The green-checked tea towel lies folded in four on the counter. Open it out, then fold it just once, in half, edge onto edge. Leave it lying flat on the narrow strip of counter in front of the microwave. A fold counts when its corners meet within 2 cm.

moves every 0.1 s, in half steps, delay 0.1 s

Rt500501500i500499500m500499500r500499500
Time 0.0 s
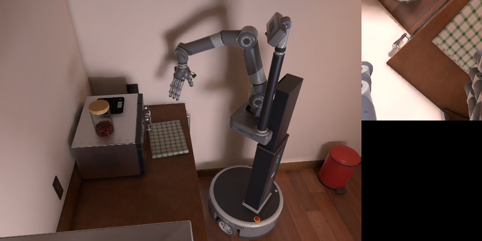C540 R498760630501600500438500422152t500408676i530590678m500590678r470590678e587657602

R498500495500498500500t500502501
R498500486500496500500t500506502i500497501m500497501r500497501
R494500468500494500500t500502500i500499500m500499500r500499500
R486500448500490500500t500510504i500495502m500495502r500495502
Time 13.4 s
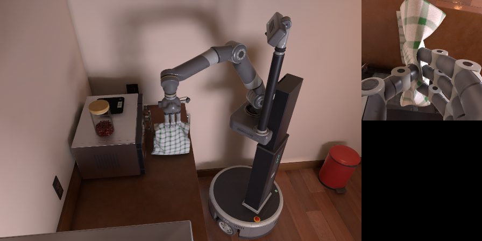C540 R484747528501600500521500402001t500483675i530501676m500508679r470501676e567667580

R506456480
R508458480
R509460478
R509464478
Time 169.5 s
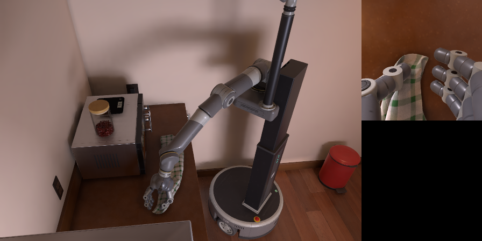C540 R461807444475590464404480518039t500468676i530530678m500530678r470530678e547700526

hold
hold
hold
R502492501502498501500t500497500i500503500m500503500r500502500
R504484505504498502500t500496500i500505500m500505500r500504500
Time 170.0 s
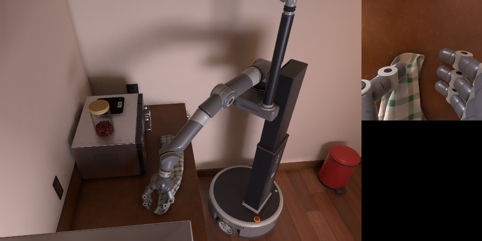C540 R461807444475590464404480518049t500462676i530535678m500535678r470536678e547700526

R508472506504494502500t500495500i500505500r500505500
R510462507504492502500m500504500
R511456510505490503500t500495500i500504500m500504500r500504500
R515452510505486503500i500504500m500504500r500504500
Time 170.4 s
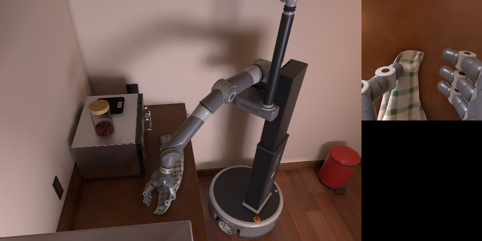C540 R463801445475590465403478513059t500458676i530540678m500540678r470540678e548693526

R516454513505486503500t500495500i500505500m500505500r500505500
R515458515507486504500t500496500
R515464515507486504500t500493500i500507500m500507500r500507500
R515468515507484504500t500496500i500504500m500504500r500504500
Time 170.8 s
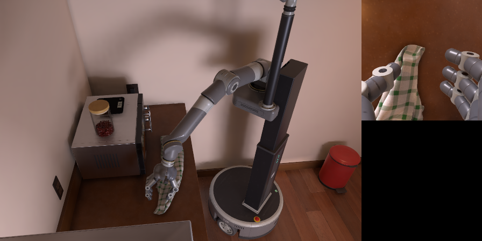C540 R466792447476591466403475502067t500454676i530544678m500544678r470544678e550680527

R515468515508484502500t500491500i500508500m500508500r500508500
R515464515508482502500t500496500i500503500m500503500r500503500
R516464513509480505500t500490500i500509500m500509500r500509500
R518464514511478506500t500496500i500503500m500503500r500503500
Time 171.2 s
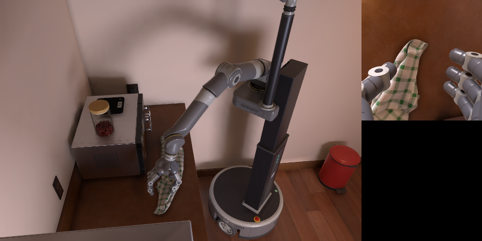C540 R470783450477592468405472487081t500447676i530551678m500551678r470551678e552672529

R517464515512478504500t500490500i500510500m500510500r500510500
R514464516510476503500t500496500i500503500m500503500r500503500
R513464518510474503500t500490500i500510500m500510500r500510500
R517464520512474504500t500497500i500503500m500503500r500503500
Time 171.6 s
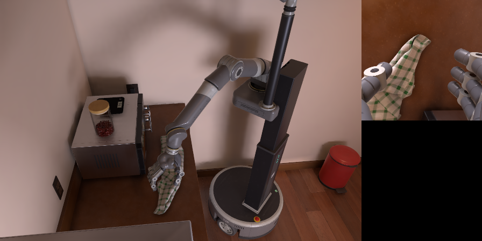C540 R474776453479594471410470467096t500439676i530559678m500559678r470559678e554664531

R519464519512474504500t500489500i500511500m500511500r500510500
R520468517512474504500t500497500i500502500m500502500r500502500
R519470519512472504500t500489500i500509500m500509500r500509500
R519470519512472502500t500498500i500501500m500501500r500502500
